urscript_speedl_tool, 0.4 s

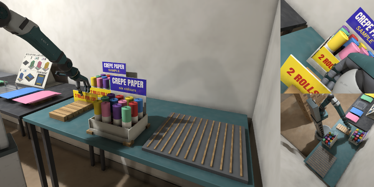R -359 360 1069, 3 100 4, 46 -5 89, 20, tips 15 29 125, 21 64 126, 4 64 125. Base. Camera 432, 0 32 95, 100 0 0

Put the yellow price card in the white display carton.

speedl(in_tool([0.000, 0.000, 0.000, 0.00, 0.00, 0.00]), a=5)
rq_move(246)
set_thumb([0.000, 0.024, 0.000])
set_index([0.001, -0.023, 0.000])
set_middle([0.000, -0.023, 0.002])
set_base([0.000, 0.000, 0.000])
